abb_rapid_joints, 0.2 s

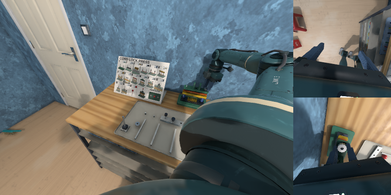R joints 20 98 -38 55 107 -80 84, 267 -744 974, 0 0 -100, -83 56 0, 27. L joints 98 75 -79 129 94 -99 63, 365 301 1076, 17 3 -98, 17 -99 0, 110. Torso joints 416. Base. Head -42 38. Camera 93 -58 1356, 58 -53 -62, -67 -74 0
T_ROB_R: MoveAbsJ [19.6,98.3,-37.5,55.0,106.8,-80.2,83.7], vmax, fine, tool0;
T_ROB_R: g_MoveTo 27.5;
T_ROB_L: MoveAbsJ [97.6,74.8,-78.6,128.6,94.3,-99.0,63.5], vmax, fine, tool0;
T_ROB_L: g_MoveTo 109.5;
Set_torso [415.8];
Set_base [0.0,0.0,0.0];
Set_head [-42.0,38.1];

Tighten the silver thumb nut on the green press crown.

T_ROB_R: MoveAbsJ [18.8,98.1,-36.5,54.3,106.7,-80.5,95.9], vmax, fine, tool0;
T_ROB_R: g_MoveTo 0.0;
T_ROB_L: MoveAbsJ [97.6,74.7,-78.6,128.6,94.3,-99.0,63.5], vmax, fine, tool0;
Set_base [0.0,-0.1,0.0];
Set_head [-41.9,38.1];
